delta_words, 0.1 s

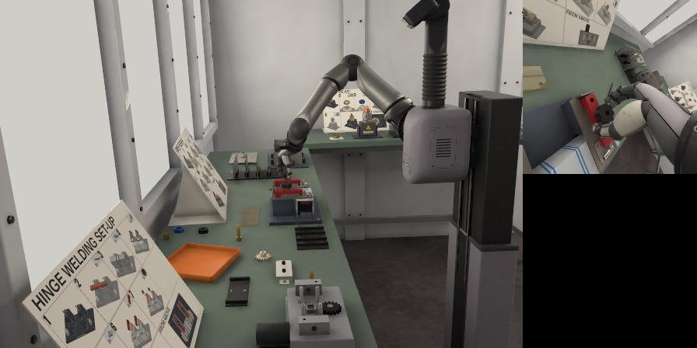R 63 438 1656, 0 100 0, -38 0 93, 42, tips 12 12 104, 20 67 105, 4 66 105, -8 36 50. Base. Camera 1403, -1 25 97, 100 5 0

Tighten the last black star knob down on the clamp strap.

R right 1 near 1 ccw 31 close 1t500500500i500500500m500501500r500499504 B500500500
